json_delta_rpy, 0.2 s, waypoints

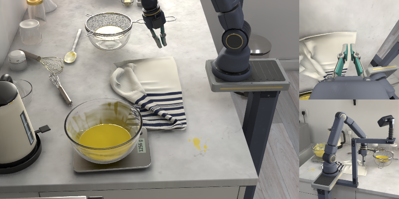R 334 -213 84, -26 -5 -96, -93 -26 27, 8. Camera 441 1156 879, -4 -79 -62, -100 4 0

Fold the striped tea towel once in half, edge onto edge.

{"arm": {"position": {"x": 27.1, "y": 15.2, "z": 7.3}, "rotation": {"roll": 2.0, "pitch": -2.8, "yaw": 6.5}, "grip": 0.15}}
